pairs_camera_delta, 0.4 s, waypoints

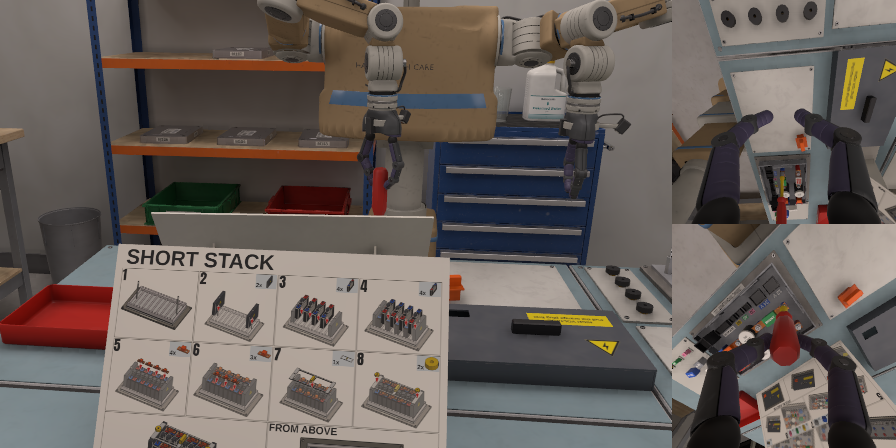R 91 -89 1265, 0 95 32, 70 23 -67, 23, tips 0 -19 145, 0 20 146. L 458 -70 1194, -1 95 32, -13 32 -94, 24, tips 0 20 146, 0 -20 146. Base. Camera 537, 1 -95 -32

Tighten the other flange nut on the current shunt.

R: position x=+0 y=+0 z=+0 rotation rx=+0.1 ry=+0.4 rz=+0.2 grip=-1 thumb thumb_x=+0 thumb_y=-2 thumb_z=+0 index index_x=+0 index_y=+2 index_z=+0 | L: position x=-1 y=+0 z=+0 rotation rx=+0.1 ry=-0.1 rz=+0.1 grip=-1 thumb thumb_x=+0 thumb_y=-1 thumb_z=+0 index index_x=+0 index_y=+0 index_z=+0 | base forward=+0 left=+1 turn_left=+0.0
